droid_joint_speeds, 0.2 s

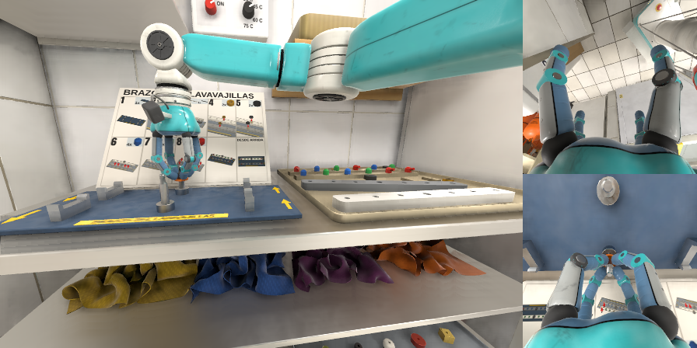R joints 92 37 -69 77 93 -95 42, 533 -112 53, 1 1 -100, 96 30 1, 12, tips 0 -12 121, 13 0 122, 0 13 122, -15 0 122. L joints 78 100 -49 135 -62 95 -32, 296 340 127, 0 0 -100, 0 -100 0, 126, tips 0 73 123, 73 0 123, 0 -73 123, -73 0 123. Torso joints 358. Base. Head -34 12. Camera 155 -53 123, 81 -55 -20, -56 -83 0

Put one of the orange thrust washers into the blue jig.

[-0.10, -0.02, -0.03, 0.03, -0.07, 0.08, 0.01, 1.00, 0.000, 0.000, 0.000, 0.000, 0.000, 0.000, 0.000, 0.000, 0.000, 0.000, 0.000, 0.000, 0.00, 0.00, 0.00, 0.00, 0.00, 0.00, 0.00, 0.00, 0.000, 0.000, 0.000, 0.000, 0.000, 0.000, 0.000, 0.000, 0.000, 0.000, 0.000, 0.000, 0.000, 0.000, 0.000, 0.00, 0.00, 0.00]
